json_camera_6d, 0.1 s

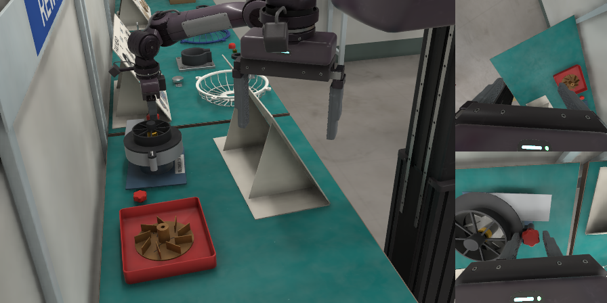R -212 -102 1417, 4 86 50, -22 -48 85, 46. L 79 -38 668, 4 86 50, -94 -14 32, 110. Base. Camera 1514, -4 -86 -50
{"right": {"position": [-0.212, -0.102, 1.417], "rotation": [-0.974, 0.147, -0.172, -0.222, -0.481, 0.848], "gripper": 0.046}, "left": {"position": [0.079, -0.038, 0.668], "rotation": [-0.344, 0.483, -0.805, -0.938, -0.141, 0.316], "gripper": 0.110}, "base": [0.000, 0.000, 0.000]}

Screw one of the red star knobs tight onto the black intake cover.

{"right": {"position": [-0.212, -0.102, 1.417], "rotation": [-0.975, 0.146, -0.167, -0.218, -0.480, 0.850], "gripper": 0.006}, "left": {"position": [0.079, -0.038, 0.667], "rotation": [-0.344, 0.484, -0.805, -0.938, -0.142, 0.315], "gripper": 0.110}, "base": [0.000, 0.000, 0.000]}
